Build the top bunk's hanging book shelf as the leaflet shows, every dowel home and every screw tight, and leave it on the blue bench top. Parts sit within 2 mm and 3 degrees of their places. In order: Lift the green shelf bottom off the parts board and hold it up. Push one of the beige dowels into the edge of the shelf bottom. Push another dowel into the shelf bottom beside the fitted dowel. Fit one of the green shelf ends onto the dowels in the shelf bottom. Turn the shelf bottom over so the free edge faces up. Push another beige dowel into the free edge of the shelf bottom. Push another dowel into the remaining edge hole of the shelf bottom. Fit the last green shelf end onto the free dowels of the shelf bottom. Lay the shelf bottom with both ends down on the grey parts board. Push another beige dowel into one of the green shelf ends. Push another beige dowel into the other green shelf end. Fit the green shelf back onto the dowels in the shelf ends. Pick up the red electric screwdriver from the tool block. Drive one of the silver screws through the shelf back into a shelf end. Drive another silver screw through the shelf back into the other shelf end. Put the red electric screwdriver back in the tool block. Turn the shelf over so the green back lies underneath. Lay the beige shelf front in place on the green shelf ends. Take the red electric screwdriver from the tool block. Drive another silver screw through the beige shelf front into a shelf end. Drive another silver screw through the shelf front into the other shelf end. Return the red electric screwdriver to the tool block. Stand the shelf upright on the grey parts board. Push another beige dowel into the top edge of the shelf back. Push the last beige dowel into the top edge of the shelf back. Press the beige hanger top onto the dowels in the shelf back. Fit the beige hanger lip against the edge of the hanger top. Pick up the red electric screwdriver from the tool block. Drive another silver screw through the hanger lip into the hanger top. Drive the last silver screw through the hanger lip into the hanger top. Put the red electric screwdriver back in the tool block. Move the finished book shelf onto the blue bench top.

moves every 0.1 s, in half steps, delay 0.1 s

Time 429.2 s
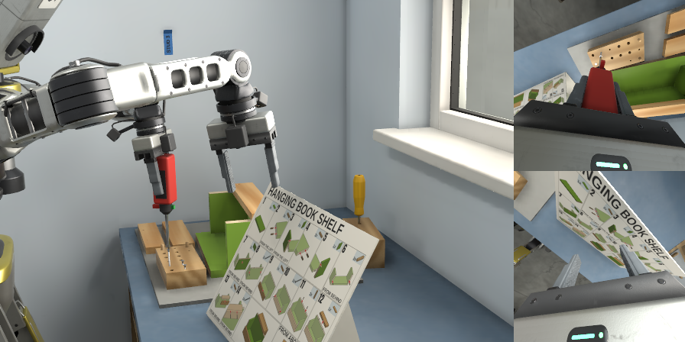C513 R498580565517598505596485475072e438531511 L447597639515599496529500596042e417558708

L500476500
hold
hold
L499498501
hold
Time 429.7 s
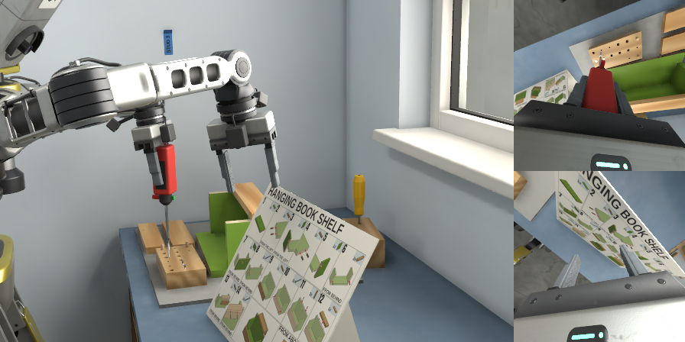C513 R498580565517598505596485476072e438531511 L447594639515599496529500596042e417556708

L500498500
hold
hold
hold
L510488526
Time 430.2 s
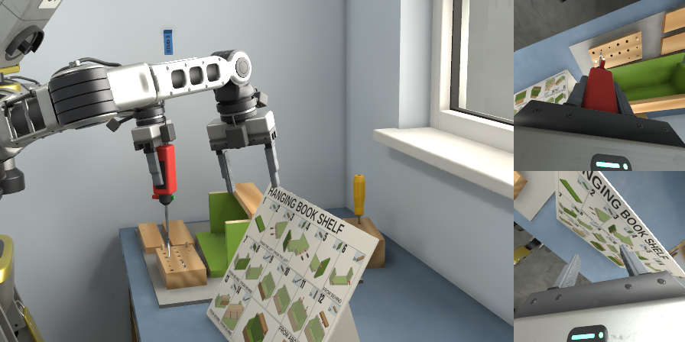C513 R498580565517598505596485476072e438531511 L447594639515599496528500596042e417556708

L523478552
L535468576
L540464588
L544460595
L543460597
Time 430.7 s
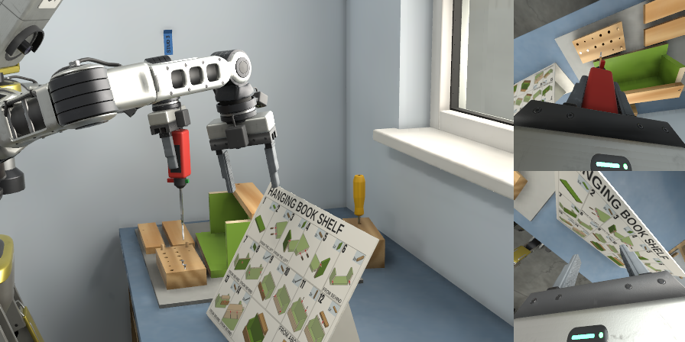C513 R498580565517598505596485476072e438531511 L456586659515599495529500596042e409553718

L543460597e472476529
Re500498500 L543460597e475474523
L544460598501500499500
L543462597
L544458595
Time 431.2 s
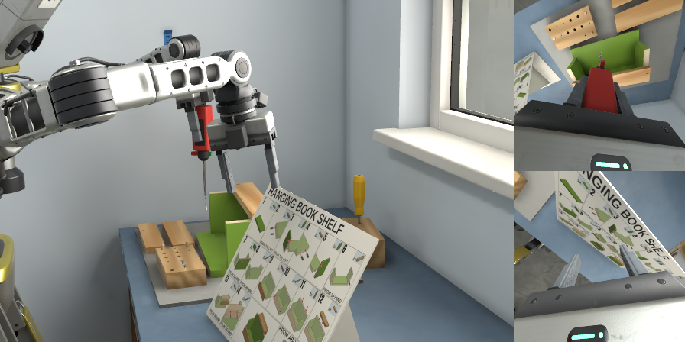C513 R498581565517598505596485475072e438531511 L468576685515599495529500596042e403548724

L544460595
L544460595
L543460597
L543460594
L540466585
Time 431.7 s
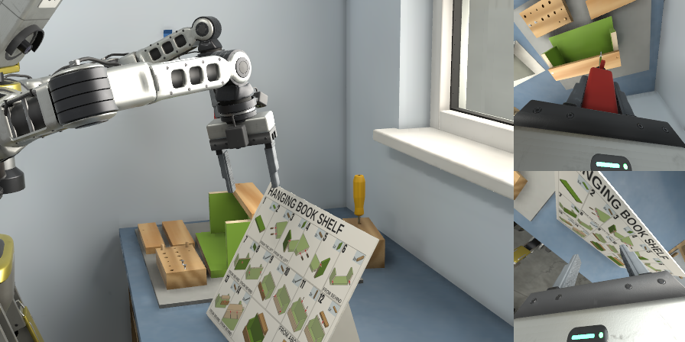C513 R498580565517598505596485476072e438531511 L479566711515599494529501596042e406541720

L527488559504500499500
L516508532
L508512512
hold
hold
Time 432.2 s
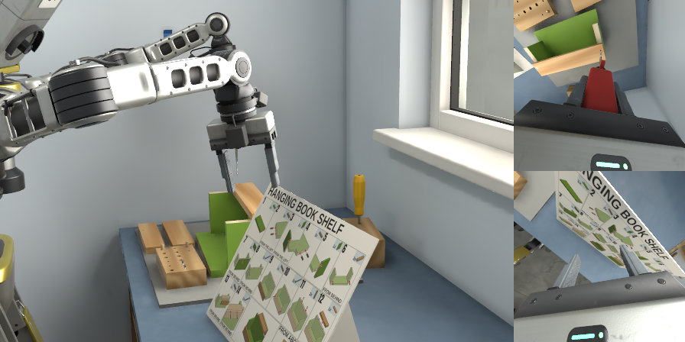C513 R498580565517598505596485476072e438531511 L483566720515599496529499596042e409539717

L499496499
hold
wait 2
L500512500
L500524500497498500500
L500526500
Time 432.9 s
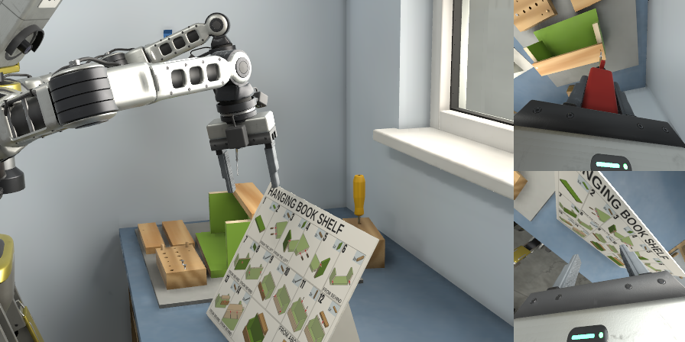C513 R498580565517598505596485476072e438531511 L483568720515599496529499596042e408540718

L499518499
L499512499
L500510500
L500510500
L500512500
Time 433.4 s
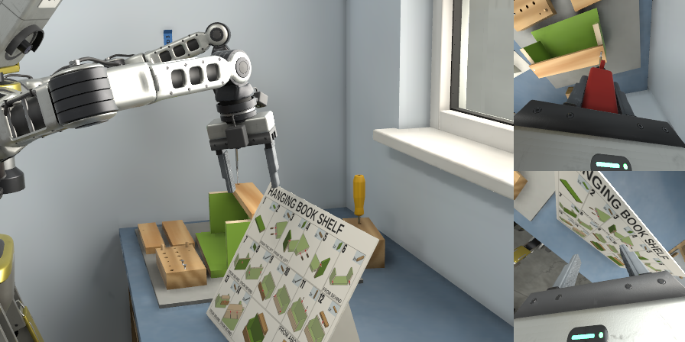C513 R498580565517598505596485476072e438531511 L483573720515599495528500596042e407543719

L499516499e497504506
L499520499e495504507
L497518500
L499516501500500503500
L497518500
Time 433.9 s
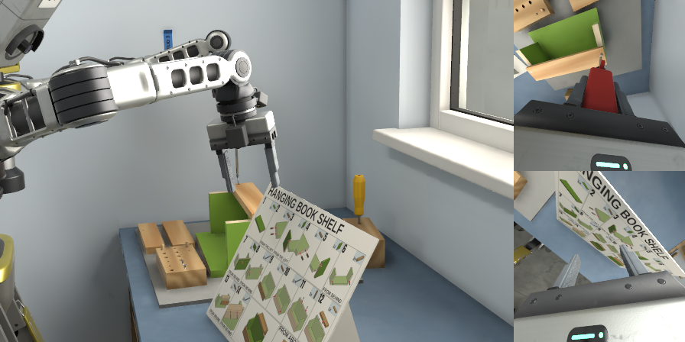C513 R498580565517598505596485476072e438531511 L483577720516599495528500596042e406545720

L497520500
L496526501
L497530503498500507500
L497532503
hold
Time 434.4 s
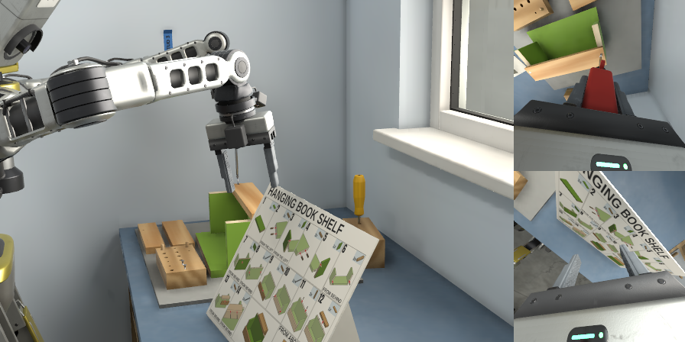C513 R497580564517598505596485475072e438531511 L483577720516599496528500596042e406545721

L496532501
hold
L497532500
L497532500
hold
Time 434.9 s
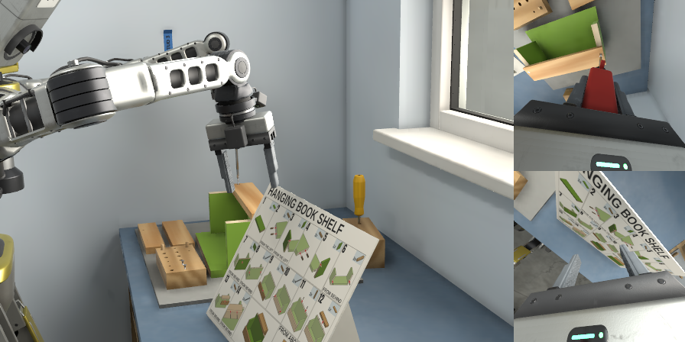C513 R497580564517598505596485475072e438531511 L483578720516599496527499596042e406545721

L494532500
L494532500
hold
hold
L496532498
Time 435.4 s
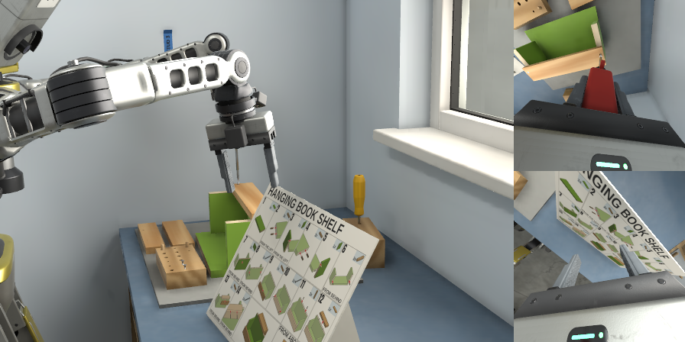C513 R498580564517598505596485475072e438531511 L483578720517599497527499596042e406546721

hold
L496532498
hold
L494532500
hold
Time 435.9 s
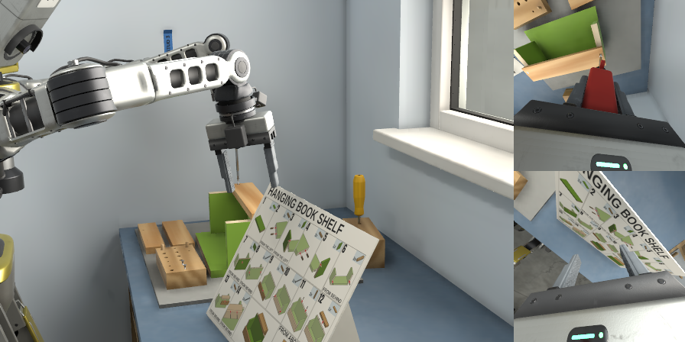C513 R498580564517598505596485475072e438531511 L483579720517599497527499596042e406546721

hold
L496532498
hold
L496532498
hold
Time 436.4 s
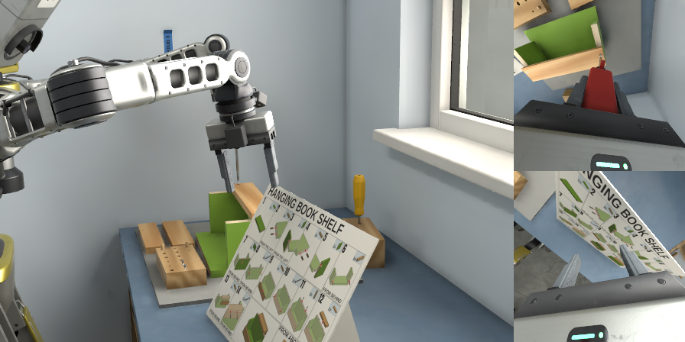C513 R498580564517598505596485475072e438531511 L483579720517599497527499596042e406546721

hold
L494532500
hold
L496532498
L496532498
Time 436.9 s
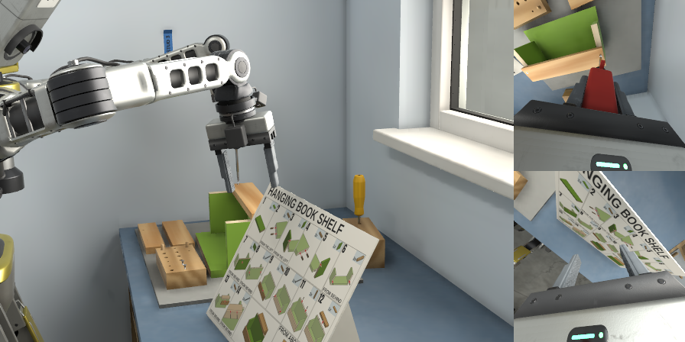C513 R497580564517598505596485475072e438531511 L483579720517599497527499596042e405546722

L496532498
hold
L496534498
hold
hold
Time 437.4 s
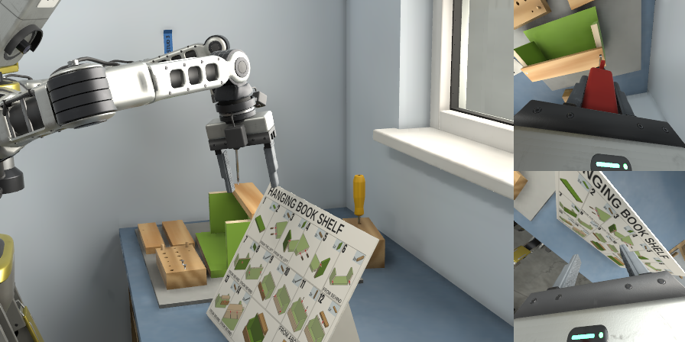C513 R497580564517598505596485475072e438531511 L483580720517599497527499596042e405546721

hold
L496534498
hold
L496534498498504510500
hold
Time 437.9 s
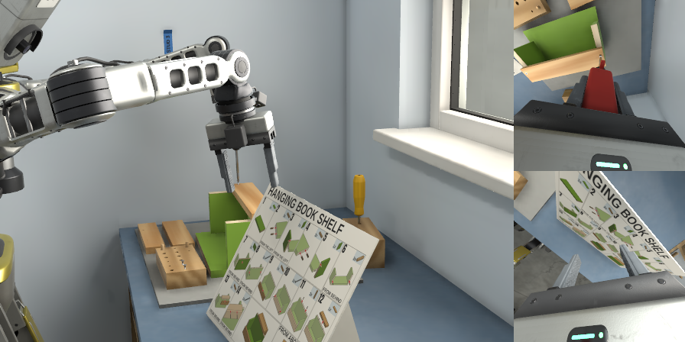C513 R497580564517598505596485475072e438531511 L483580720516599497526499596042e406547721

hold
L496534501
hold
hold
L496534498
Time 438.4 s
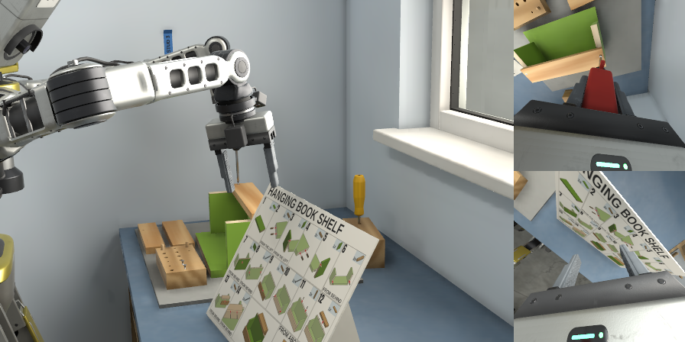C513 R497580564517598505596485475072e438531511 L483580720516599497527499596042e406547721

hold
hold
hold
hold
hold
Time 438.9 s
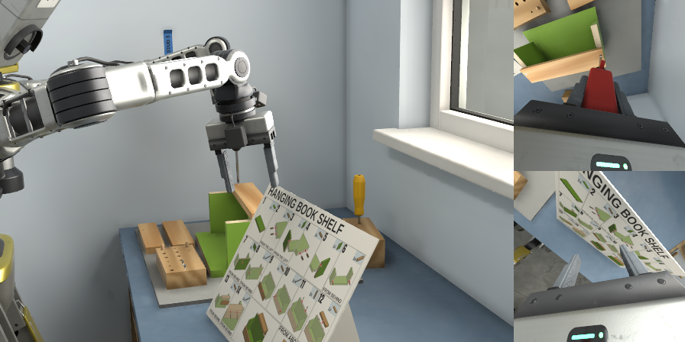C513 R497580564517598505596485475072e438531511 L483581720516599497527499596042e406547721

L494534500
hold
hold
L497534500
L497536500
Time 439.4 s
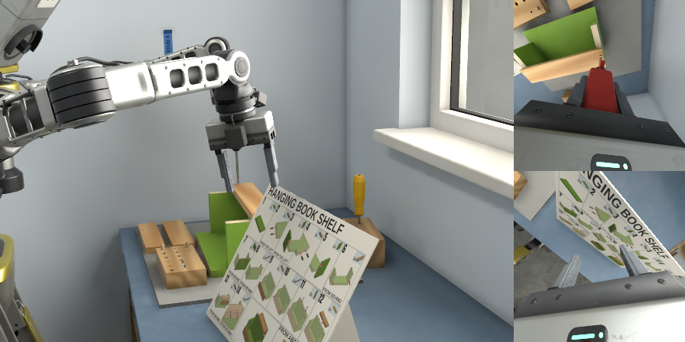C513 R497580564517598505596485475072e438531511 L483581720516599497527499596042e406547721

hold
hold
hold
L494536500
hold
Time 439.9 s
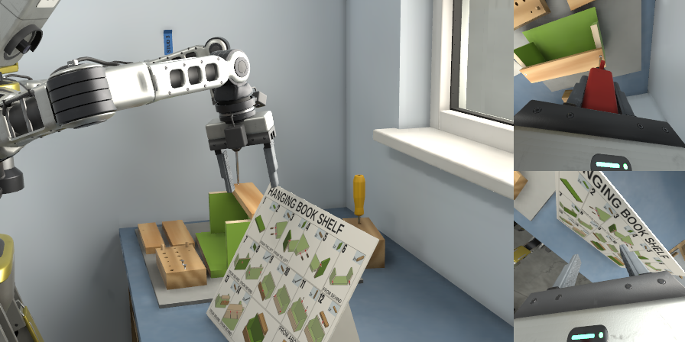C513 R497580564517598505596485475072e438531511 L483581720516599497527499596042e405547722

L497538500
hold
hold
L496538498
hold
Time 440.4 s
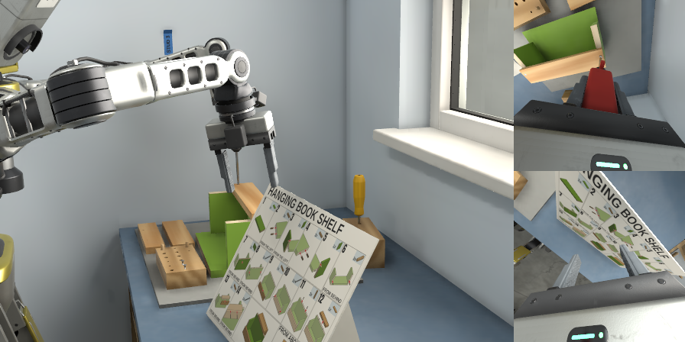C513 R497580564517598505596485475072e438531511 L483581720516599497527499596042e406547721

L497538500
L497538500
hold
L497540500
hold
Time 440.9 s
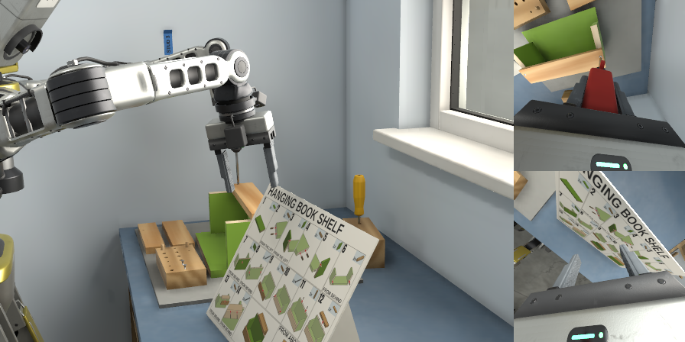C513 R497580564517598505596485475072e438531511 L483582720516599497526499596042e406547721

hold
L497540500
hold
L497540500
L497542500
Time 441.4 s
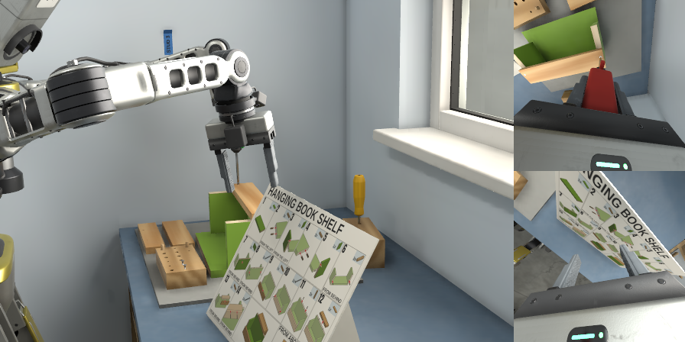C513 R497580564517598505596485475072e438531511 L483582720516599497526499596042e406547722

hold
hold
L497542500
hold
L497542500
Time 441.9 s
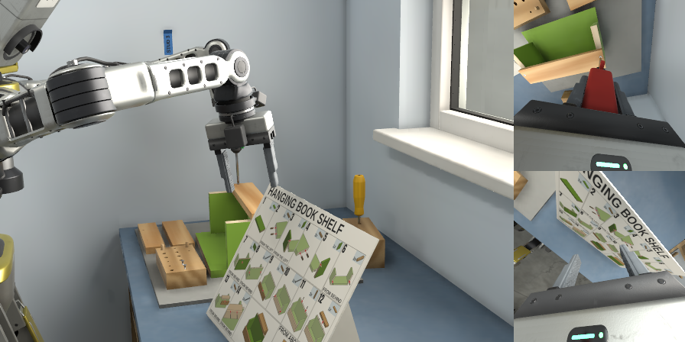C513 R497580564517598505596485475072e438531511 L483582720516599497526499597042e405548722

L497542500
L497542500
L497544500
hold
hold
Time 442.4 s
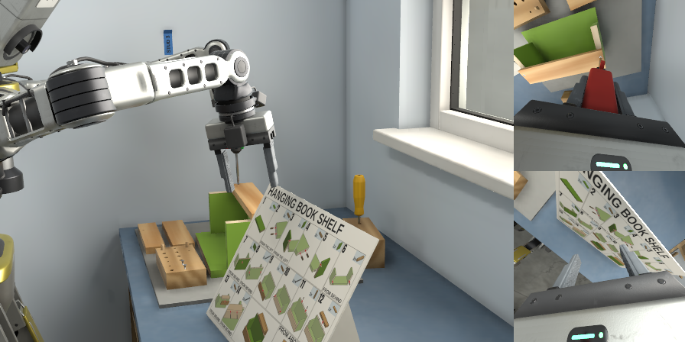C513 R497580564517598505596485475072e438531511 L483582720516599497526498597042e405548722

L497544500
hold
L497544500
L497544500
L497544500
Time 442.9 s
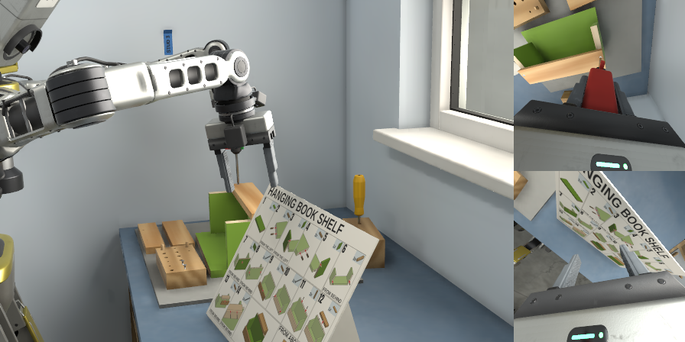C513 R497580564517598505596485475072e438531511 L483583720516599497526498596042e405548722

hold
L497546500
hold
L497546500497506511500
L497548500
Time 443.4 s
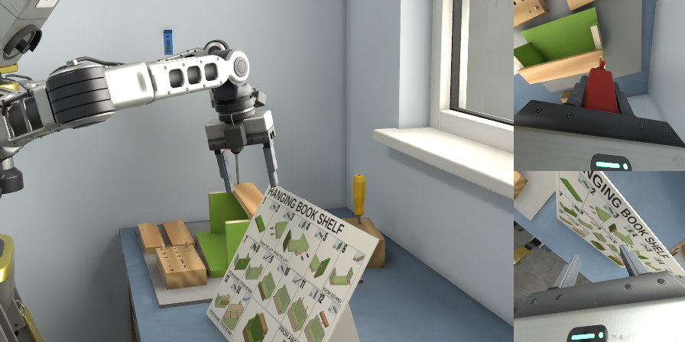C513 R497580564517598505596485475072e438531511 L483583720516599497526498597042e405548722

hold
hold
hold
hold
hold
L497548500
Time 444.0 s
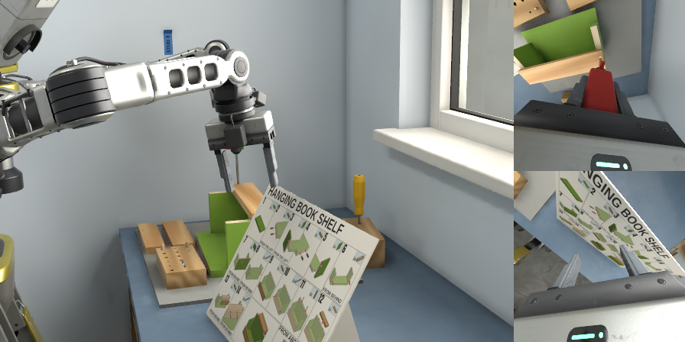C513 R497580564517598505596485475072e438531511 L483583720516599497526498596042e406548722

hold
hold
hold
hold
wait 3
L500534500497504506500
